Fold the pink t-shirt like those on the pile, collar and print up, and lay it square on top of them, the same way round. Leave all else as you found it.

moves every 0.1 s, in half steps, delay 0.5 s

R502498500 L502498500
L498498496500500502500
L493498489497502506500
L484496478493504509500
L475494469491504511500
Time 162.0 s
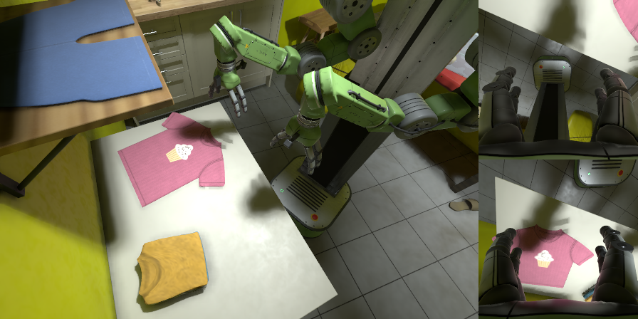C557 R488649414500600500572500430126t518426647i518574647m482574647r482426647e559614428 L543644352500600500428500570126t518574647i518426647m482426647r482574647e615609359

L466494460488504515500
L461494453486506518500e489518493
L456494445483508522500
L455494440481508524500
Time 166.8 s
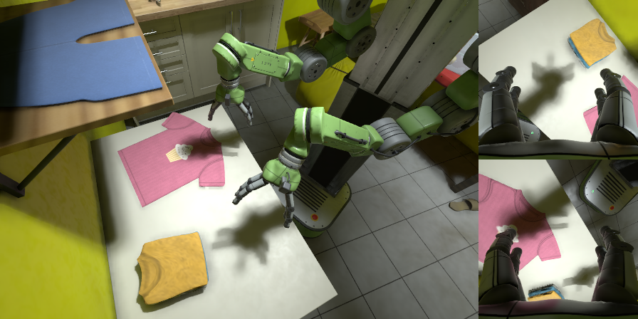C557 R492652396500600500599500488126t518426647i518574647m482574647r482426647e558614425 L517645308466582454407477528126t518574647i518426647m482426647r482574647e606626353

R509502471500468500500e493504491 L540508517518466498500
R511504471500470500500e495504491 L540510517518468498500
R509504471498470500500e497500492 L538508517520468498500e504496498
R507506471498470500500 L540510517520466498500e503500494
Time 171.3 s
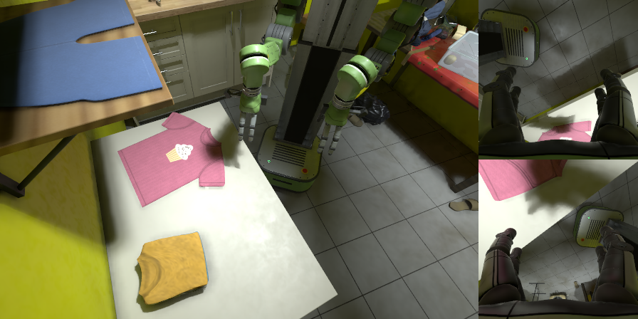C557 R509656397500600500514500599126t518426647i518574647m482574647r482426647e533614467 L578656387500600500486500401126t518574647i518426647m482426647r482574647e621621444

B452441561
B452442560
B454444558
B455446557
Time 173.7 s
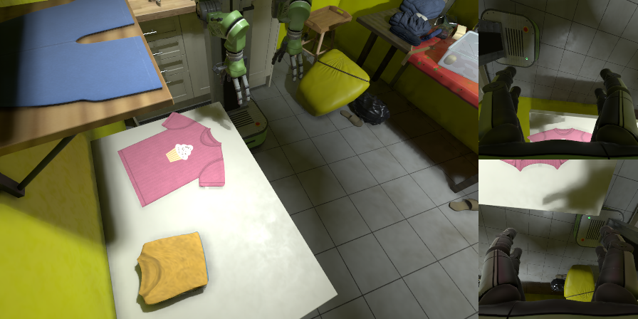C557 R495656440500600500447500585126t518426647i518574647m482574647r482426647e468614509 L554656477500600500553500415126t518574647i518426647m482426647r482574647e551621549

B499451499
B500445499
B500441499
B500437500
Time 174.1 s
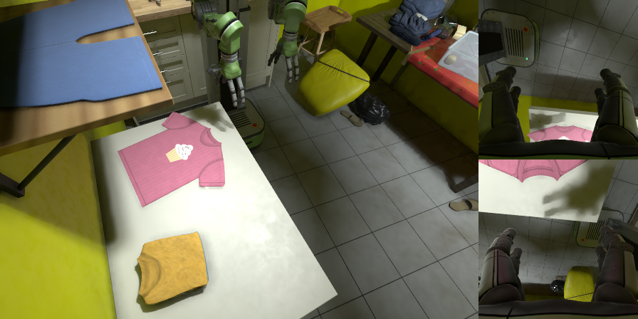C557 R486656436500600500447500585126t518426647i518574647m482574647r482426647e459614505 L545656473500600500553500415126t518574647i518426647m482426647r482574647e541621544

B500435499
B500434499
B500433499
B500434500
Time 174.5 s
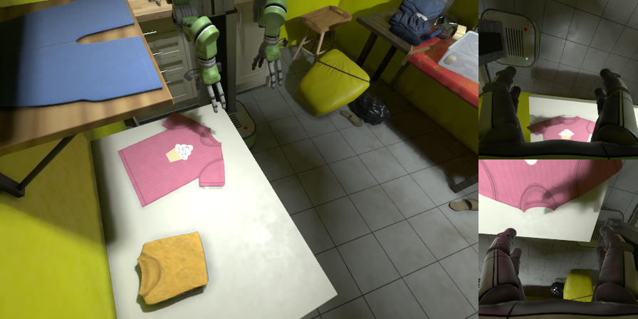C557 R465656427500600500447500585126t518426647i518574647m482574647r482426647e439614496 L525656464500600500553500415126t518574647i518426647m482426647r482574647e521621535

B500436499
B500439499
B500443499
B500448500
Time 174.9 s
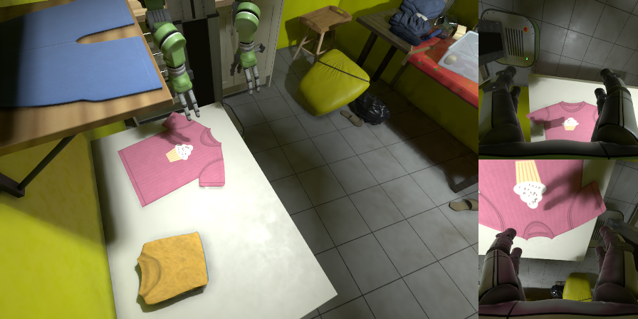C557 R440656415500600500447500585126t518426647i518574647m482574647r482426647e414614485 L499656452500600500553500415126t518574647i518426647m482426647r482574647e496621524

B500454500
B500461500
B500468499
B500476499
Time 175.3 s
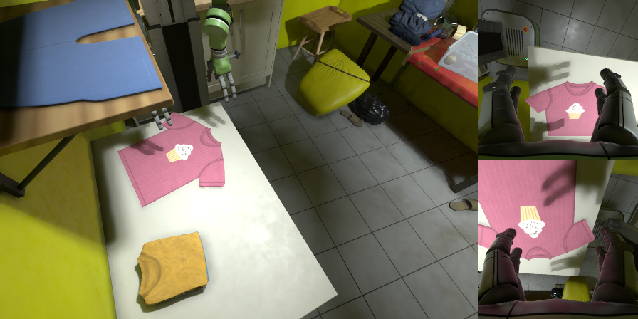C557 R416656404500600501447500585126t518426647i518574647m482574647r482426647e390614474 L476656441501600500553500415126t518574647i518426647m482426647r482574647e473621513

B500484500
B500492500
hold
hold
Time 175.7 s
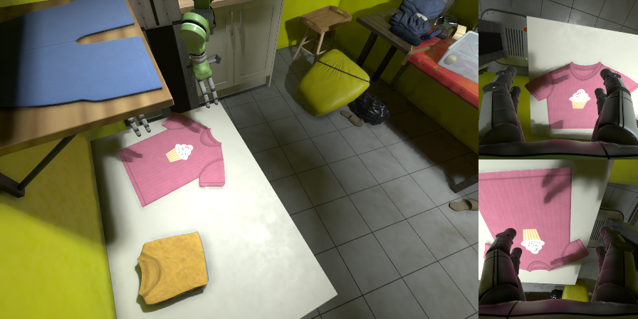C557 R400656397500600501447500585126t518426647i518574647m482574647r482426647e375614467 L460656434501600500553500415126t518574647i518426647m482426647r482574647e458621506

hold
hold
hold
R491506493t500502500i500499500m500499500r500501500 L495506495t500498500i500502500m500502500r500498500
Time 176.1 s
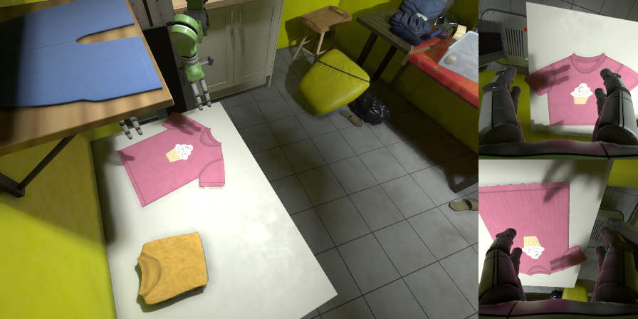C557 R396656396500600501447500585126t518426647i518574647m482574647r482426647e371614466 L456656432501600500553500415126t518574647i518426647m482426647r482574647e454621504

R484514484t500507500i500493500m500493500r500507500 L491514491t500493500i500507500m500507500r500493500
R475522473t500512500i500488500m500488500r500512500 L488526484t500488500i500512500m500512500r500488500e497510488
R470528464t500511500i500489500m500489500r500511500 L484534480500498500500t500489500i500511500m500511500r500489500
R468536462498498500500t500508499i500490499m500490499r500510499 L483542476t500492500i500511500m500511500r500489500
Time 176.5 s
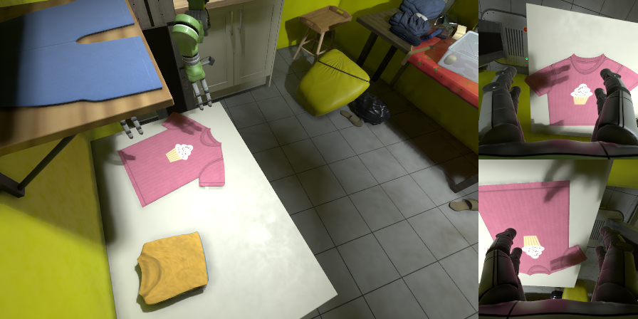C557 R397656396500600500447500585126t518426647i518574647m482574647r482426647e371614466 L457656432500600500553500415126t518574647i518426647m482426647r482574647e454621504

R468542462t500505500i500489500m500489500r500511500 L483544476t500494500i500511500m500511500r500489500
R470548466498498500500t500505500i500489500m500489500r500511500 L484548480t500495500i500511500m500511500r500489500
R475548471t500506500i500488500m500488500r500512500 L486550484498498502500t500495500i500511500m500511500r500489500e497520494
R482550478498498500500t500507500i500489500m500489500r500511500 L491552489t500493500i500511500m500511500r500489500
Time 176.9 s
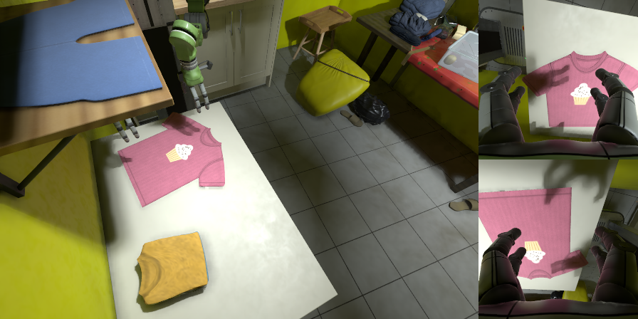C557 R392661391500600501447499585108t518438647i518562647m482562647r482438647e371616462 L454661429500600501553500415108t518562647i518438647m482438647r482562647e453624502

R488548484t500508500i500488500m500488500r500511500 L495552493t500492500i500511500m500511500r500489500
R493552491t500509500i500488500m500488500r500512500 L498552498t500491500i500511500m500511500r500489500
R498554498t500509500i500495500m500495500r500505500 L498550500500498500500t500491500i500505500m500505500r500495500
R500554504t500509500i500495500m500495500r500505500 L500548502t500491500i500505500m500505500r500495500
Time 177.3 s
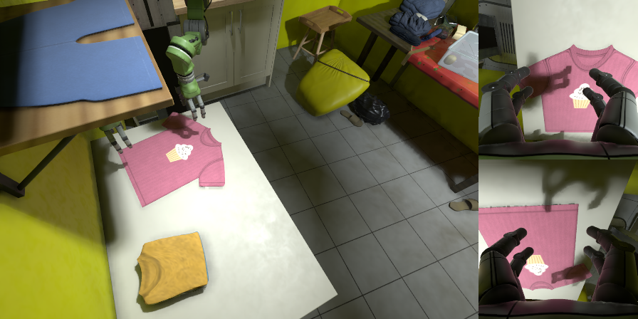C557 R386670383500600501446499584088t518445647i518549647m482549647r482451647e370620457 L451671424500600501554500416088t518555647i518451647m482451647r482549647e452629498

R499550506t500510500r500503500 L500544504498500500500t500491500i500504500m500504500r500496500
R500540504t500503500i500493499m500493499r500507499 L499536506t500497499i500507499m500507499r500493499
R502528504t500513498i500478495m500478495r500522495 L499526506t500487498i500522495m500522495r500478495
R502514502t500501500i500499500m500499500r500502500 Lt500496500i500501500m500501500r500499500
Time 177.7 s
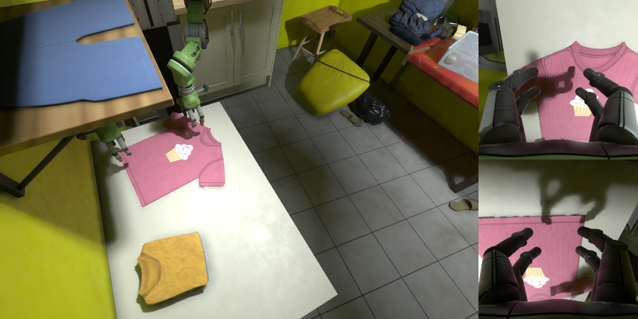C557 R384682380500600501446499584064t518456647i518536647m482536647r482464647e369625456 L450682423500600501555501416065t518544647i518463647m482463647r482537647e452633498

Rt500501500i500506501m500506501r500494501 Li500494501m500494501r500506501
Ri500511502m500511502 Lt500503501
L500500504
hold
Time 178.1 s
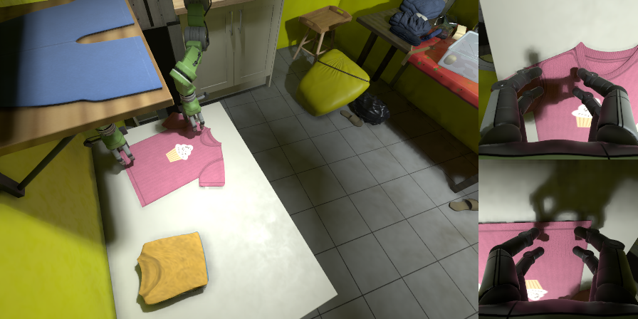C557 R384690380500600500446500584045t518466646i518527645m482527645r482473645e369628456 L450690423500600501555500416045t518534646i518473646m482473646r482527646e452636500

hold
R502496504
hold
hold
